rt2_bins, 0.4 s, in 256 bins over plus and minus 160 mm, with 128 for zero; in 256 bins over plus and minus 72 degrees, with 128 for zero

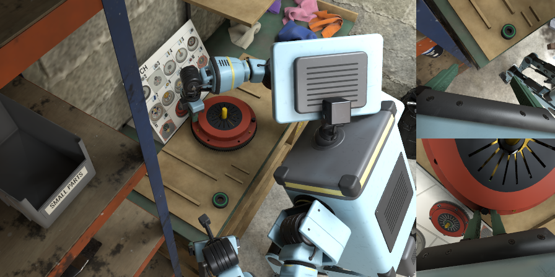R 639 -11 72, 0 0 -100, -87 49 0, 21. L 289 398 154, 33 -35 -88, -72 -70 0, 110. Base. Camera 89 724 1237, 31 -48 -82, -84 -55 0

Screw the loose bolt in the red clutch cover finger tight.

0 128 128 128 128 128 127 255 128 128 128 128 128 128 0 128 128 128
